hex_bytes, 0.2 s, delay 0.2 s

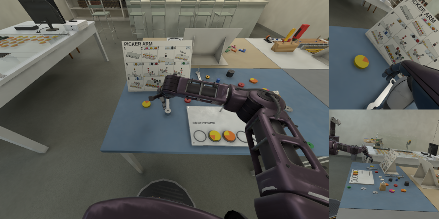R -15 423 394, 0 100 -1, -29 1 96, 66, tips 12 0 104, 20 79 105, 5 78 105, -8 33 55, -18 33 50. Base. Camera 512, 0 78 63, 100 0 0

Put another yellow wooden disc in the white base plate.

96D95286F8008018D82E3800800800800800800800800800800800800800800800800800800
